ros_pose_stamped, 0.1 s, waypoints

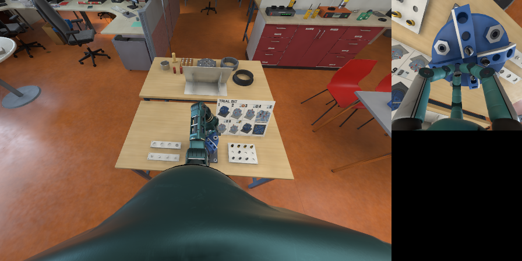R 533 -133 217, 0 0 -100, 14 99 0, 11, tips 0 -13 152, 13 8 152, -11 6 152. Camera 99 -6 959, 52 -5 -85, -9 -100 0
pose: {position: {x: 0.5327, y: -0.1332, z: 0.2166}, orientation: {x: 0.073, y: 0.997, z: 0.000, w: 0.000}}
gripper: {position: 0.0106}
thumb: {thumb_x: 0.0000, thumb_y: -0.0126, thumb_z: 0.1516}
index: {index_x: 0.0132, index_y: 0.0076, index_z: 0.1519}
middle: {middle_x: -0.0111, middle_y: 0.0064, middle_z: 0.1519}

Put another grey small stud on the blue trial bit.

pose: {position: {x: 0.5329, y: -0.1321, z: 0.2147}, orientation: {x: 0.070, y: 0.998, z: 0.000, w: 0.000}}
gripper: {position: 0.0000}
thumb: {thumb_x: 0.0010, thumb_y: -0.0054, thumb_z: 0.1483}
index: {index_x: -0.0017, index_y: -0.0013, index_z: 0.1438}
middle: {middle_x: 0.0029, middle_y: 0.0044, middle_z: 0.1449}
